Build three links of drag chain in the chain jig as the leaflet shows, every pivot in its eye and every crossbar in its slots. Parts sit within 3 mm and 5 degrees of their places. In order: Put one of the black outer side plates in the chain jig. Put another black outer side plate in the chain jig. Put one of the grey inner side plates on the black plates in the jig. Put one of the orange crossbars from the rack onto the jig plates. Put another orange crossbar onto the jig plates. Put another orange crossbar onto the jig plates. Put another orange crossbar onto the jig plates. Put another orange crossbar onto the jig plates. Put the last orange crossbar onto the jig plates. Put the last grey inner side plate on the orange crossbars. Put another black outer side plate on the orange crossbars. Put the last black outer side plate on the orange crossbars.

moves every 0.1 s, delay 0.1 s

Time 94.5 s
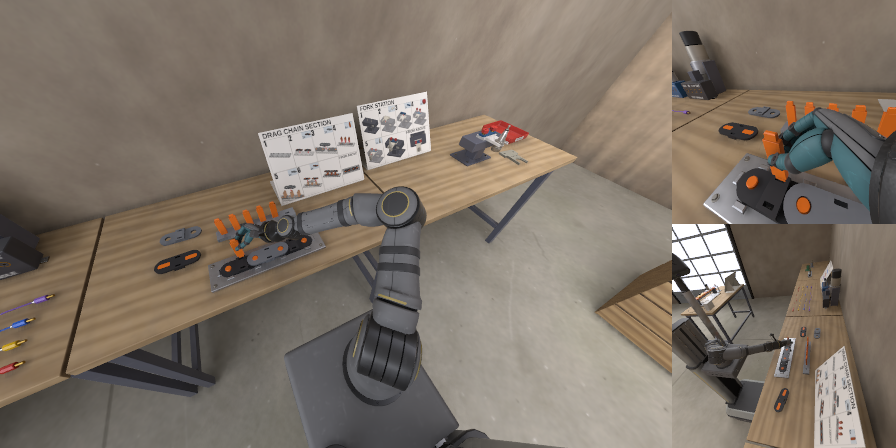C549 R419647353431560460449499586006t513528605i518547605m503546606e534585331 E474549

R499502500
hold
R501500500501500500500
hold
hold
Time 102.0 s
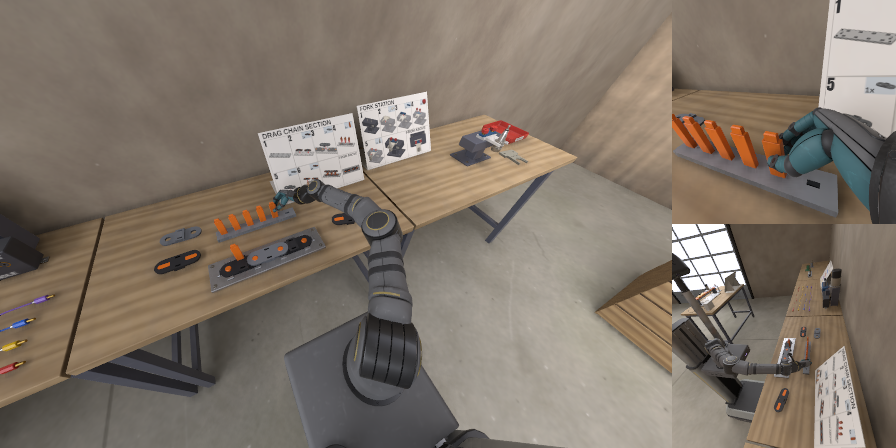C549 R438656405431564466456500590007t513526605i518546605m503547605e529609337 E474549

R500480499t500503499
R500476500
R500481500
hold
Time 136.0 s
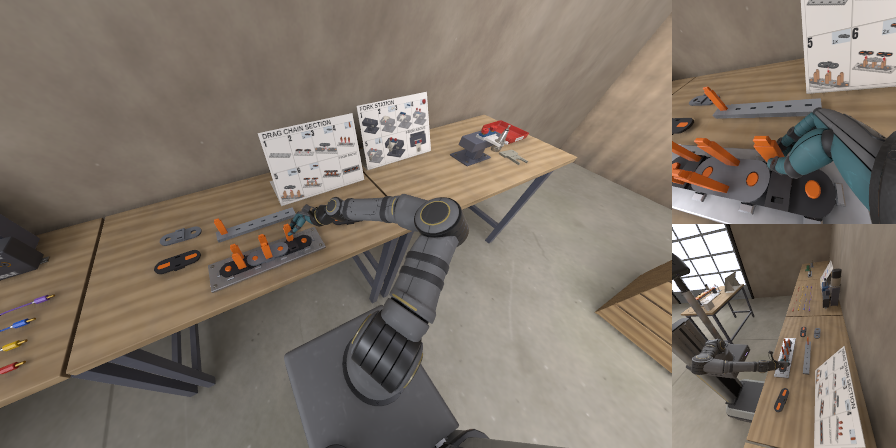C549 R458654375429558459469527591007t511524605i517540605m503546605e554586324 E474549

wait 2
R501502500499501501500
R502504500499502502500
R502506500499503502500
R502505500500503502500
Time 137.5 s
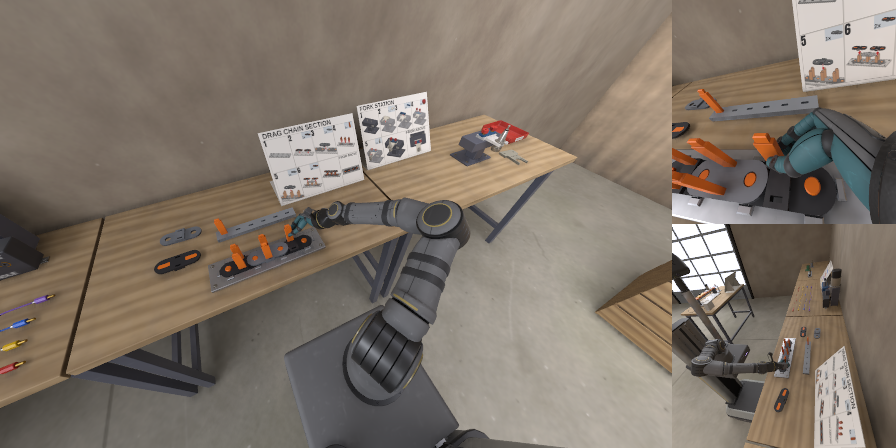C549 R458656375426556462472527592007t513524605i518542605m503546605e555588324 E474549

Rt500498500m500502500
Rt500498500i500505501m500503500
R500500500t500498500i500505501m500504500
Rt500496499i500514500m500507500
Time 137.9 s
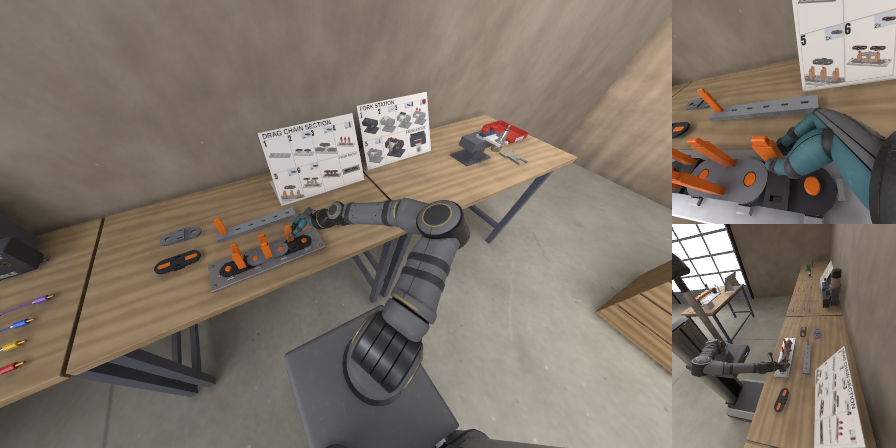C549 R459656375426556462472527592011t513521605i517541605m503548605e555588324 E474549

Rt500498499i500515501
Rt500501499
Rt500503500i500505499
R506496503t500504500m500501500
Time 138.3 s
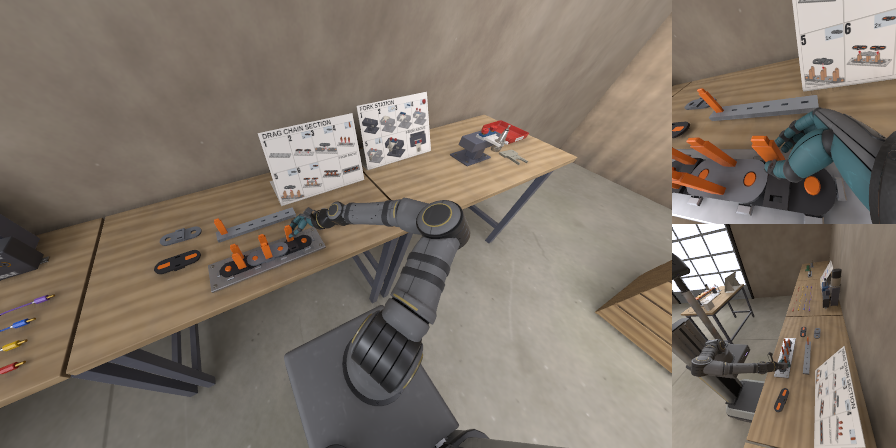C549 R459656375426556462472527592023t513519604i517554606m503554605e555588324 E474549

R517489509
R520479516t500499500i500504500m500504500
R514468521
R500461526500499500500
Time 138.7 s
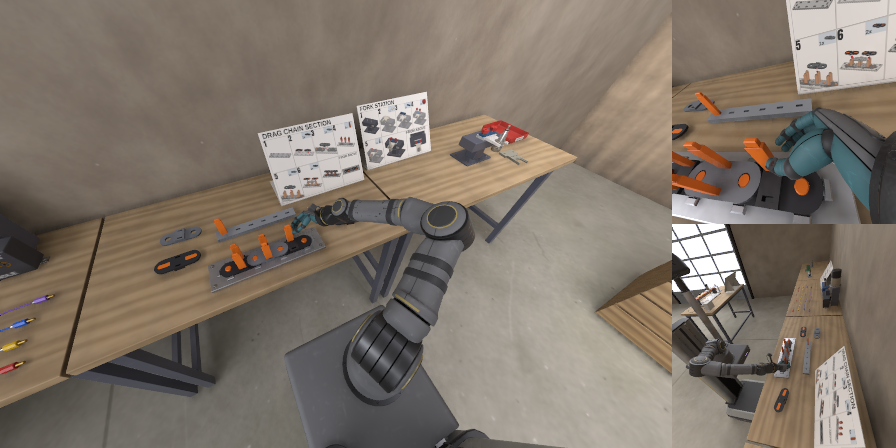C549 R463653377426556462473527592021t513522604i517555605m503556605e557588322 E474549

R488457529501499500500
R476457531502499501500
R466461529503498502500
R456470526504498502500
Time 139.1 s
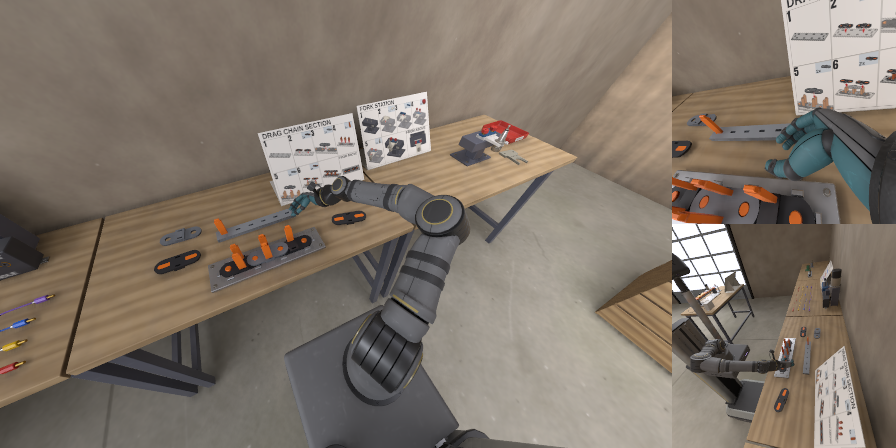C549 R460639387427556462471526592026t513520604i517559605m503559605e552584323 E474549

R449480520505497503500
R443490515506496503500e460515520
R441497511507496503500e459520519
R440505507507496503500
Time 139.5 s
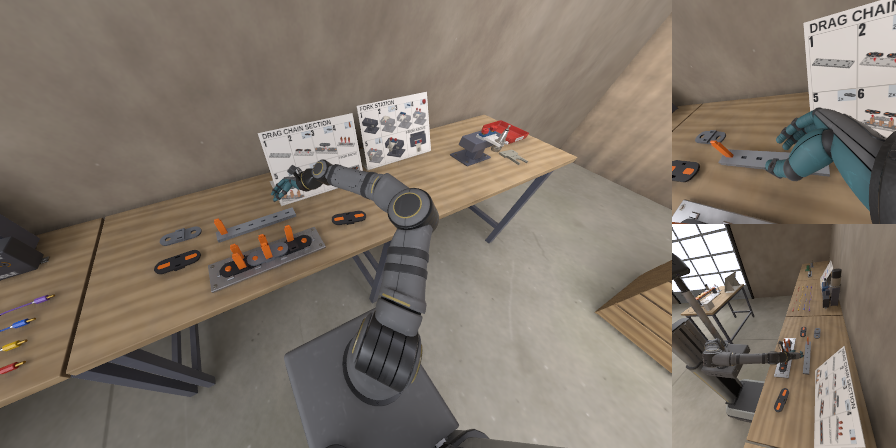C549 R446631394427556461468521592026t513520604i517559605m503559605e538586330 E474549

R441512503507496504500
R444521496507496504500
R449530490507496504500
R455537485507496504500
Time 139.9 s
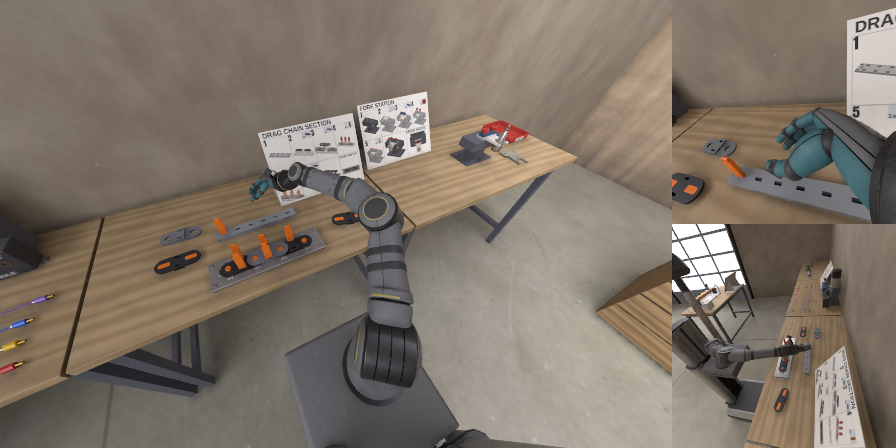C549 R423633396427556461461512591026t513520604i517559605m503559605e524594335 E474549

R459541482507497504500
R464538482506497503500
R469529484
R478518489502499501500
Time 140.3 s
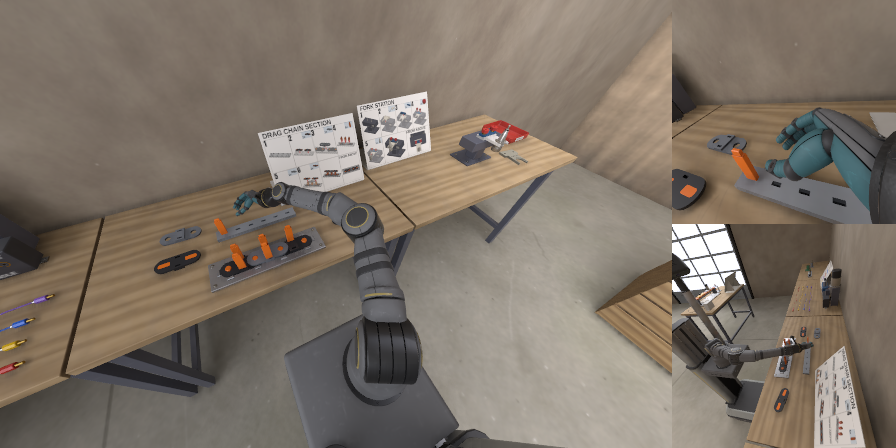C549 R408647390426556462456502590026t513520604i517559605m503559605e515604337 E474549

hold
R497503498
hold
hold
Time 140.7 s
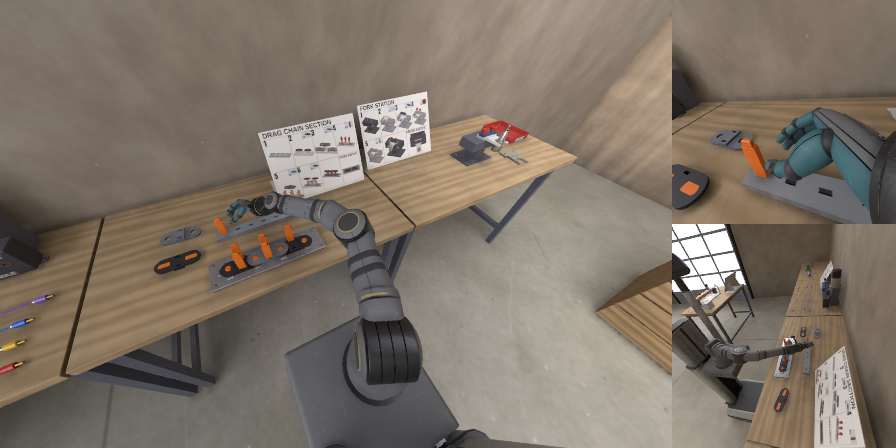C549 R402651388426556463455501589026t513520604i517559605m503559605e511608337 E474549

hold
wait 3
R492503496t500503500i500498500m500498500
R483507491i500499500m500499500
R476511487
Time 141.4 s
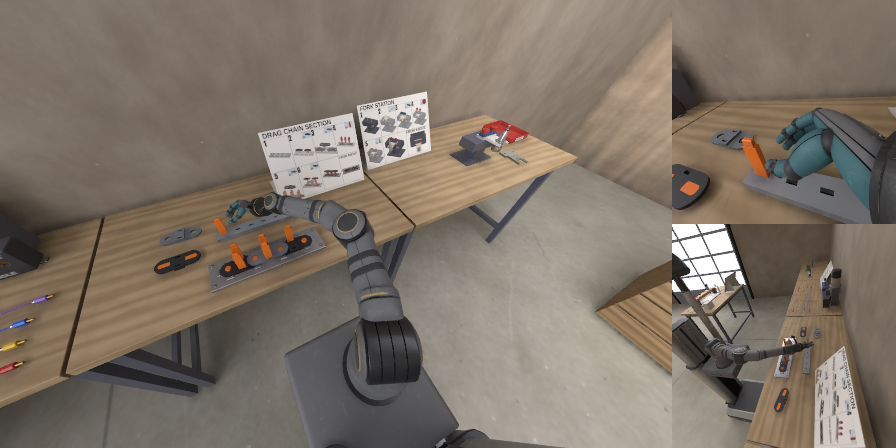C549 R401652387426556463455500589024t513521604i517558605m503558605e511608337 E474549

R476511487t500501500
R484507491t500501500i500499500
R492503496i500498500m500498500
Rt500501500i500499500m500499500
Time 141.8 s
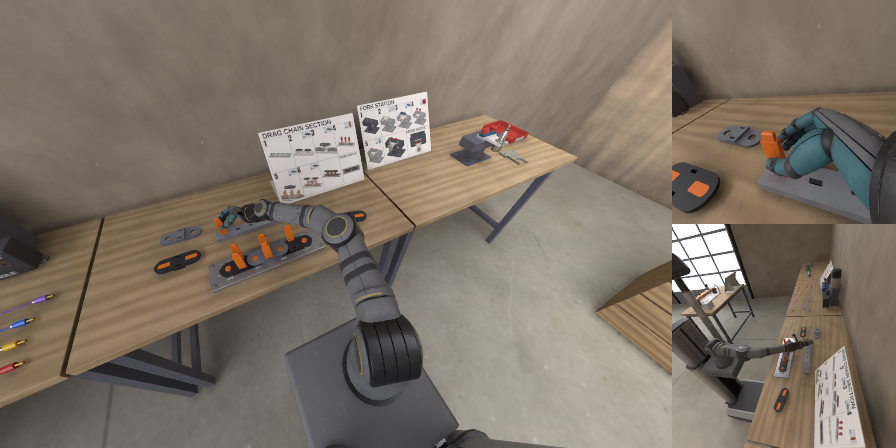C549 R394655383426556463455501589022t513523604i517557605m503558605e504610335 E474549

Rt500502500
Rt500504500i500496500m500496500
Rt500504500m500495500
Rt500504500i500495500
Rt500504500i500495500m500495500
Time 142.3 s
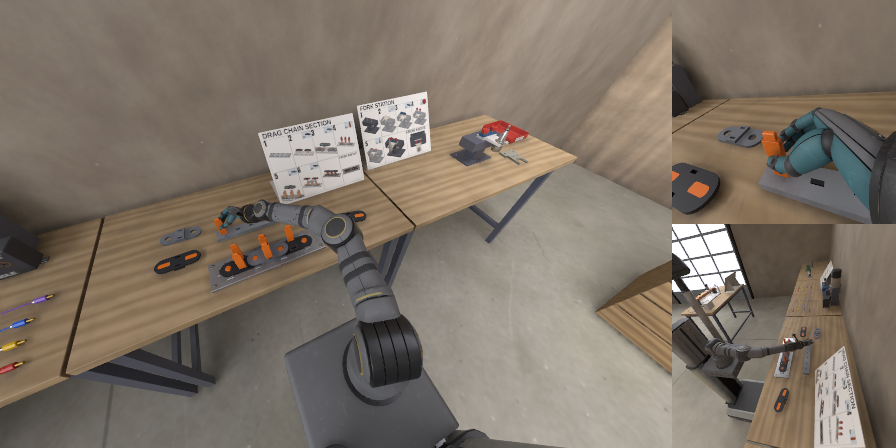C549 R394656383426556463455501590015t513526604i517554605m503554605e504610335 E474549

Rt500504500i500495500m500495500
Rt500504500i500495500m500495500
Ri500495500m500495500
Rt500502499i500499499m500500499
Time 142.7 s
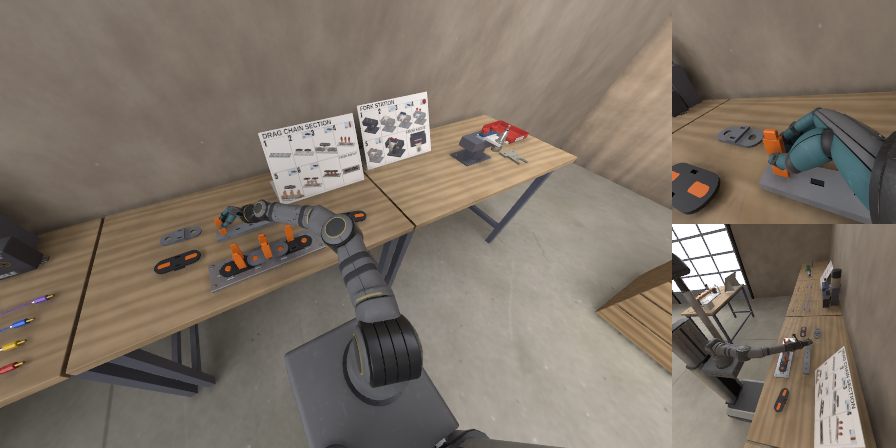C549 R394656383426556463455501590007t513529605i517549606m503549605e504610335 E474549

hold
R501499500i500500499m500501499
R501494500
R501487500
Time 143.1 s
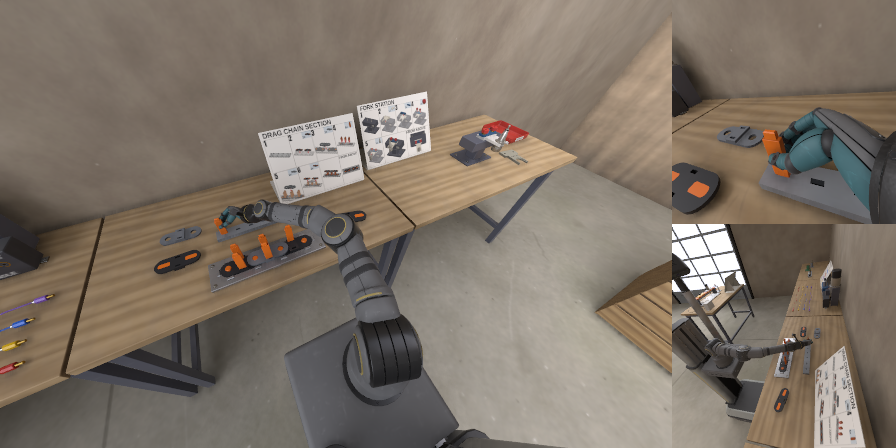C549 R394656383426556463455501589007t513529605i517549605m503549605e504610335 E474549

R500479500
R500476500
R500481500
hold
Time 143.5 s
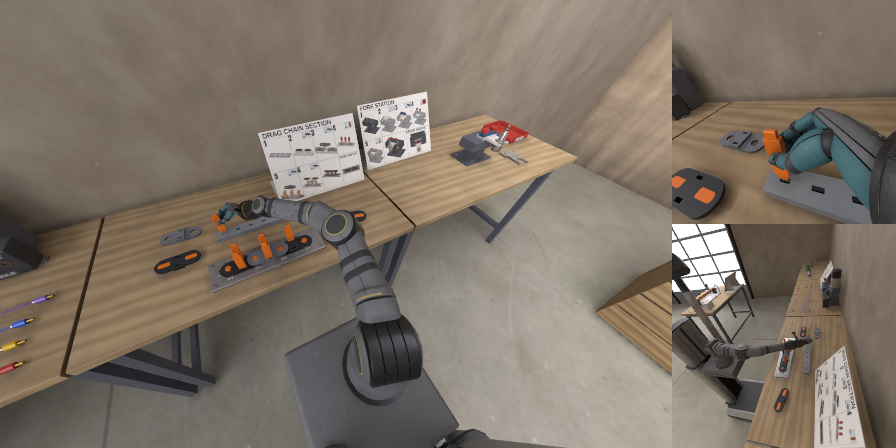C549 R394651383426556463455501590007t513530604i517549605m503549605e504606335 E474549

hold
hold
R515485491501500501500
R529472482
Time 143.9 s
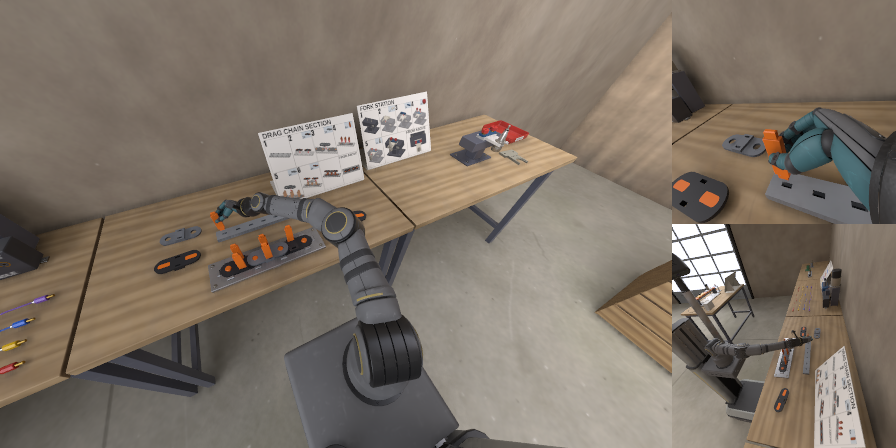C549 R393648383426556463455501590007t513530604i517549605m503549605e504604335 E474549

R542462475
R545462472
R547466472
R550470473
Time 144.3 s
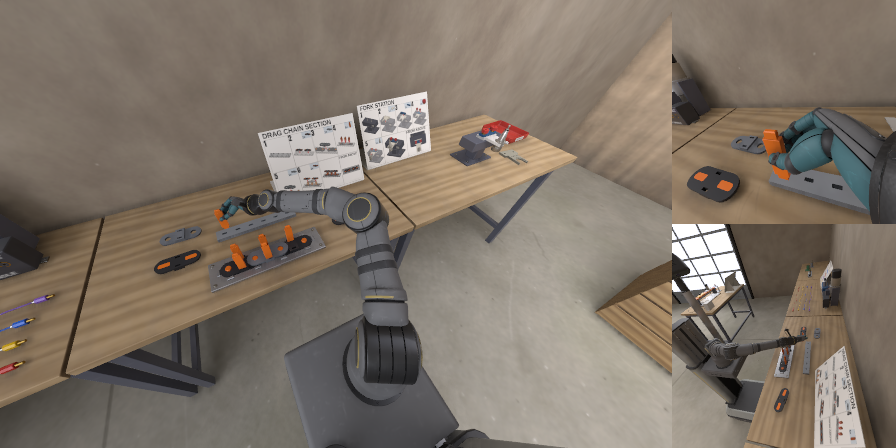C549 R405637376425556464456499590007t513530604i517549605m503549605e519590334 E474549

R554476475500500500500
R557480477
R559486479
R561492481500500500500
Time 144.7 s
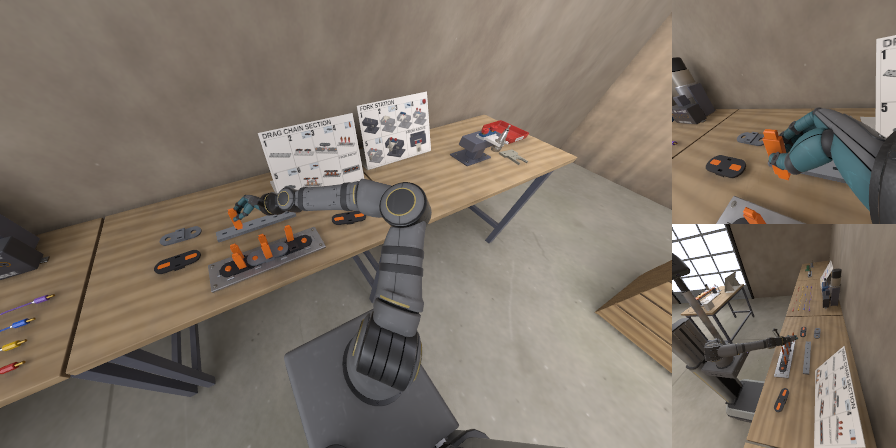C549 R421628368425556465457499590007t513530604i517549605m503549605e537579327 E474549

R562499483
R561506487500500501500
R557518494
R551530501
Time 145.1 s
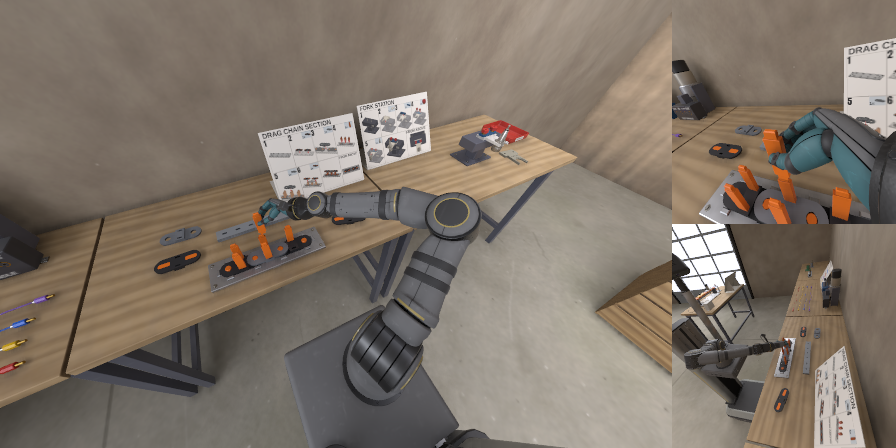C549 R444627361424556466458498591007t513530604i517549605m503549605e557579317 E474549

R544542508500500500500
R536547511
R524544509500500500500
R513535505
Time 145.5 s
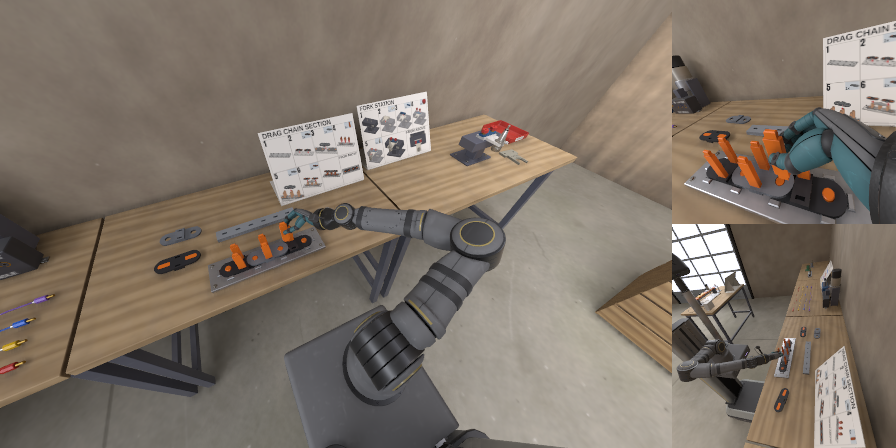C549 R460639363424555466458498591007t513530604i517549605m503549605e569592313 E474549

R505522502
hold
hold
hold
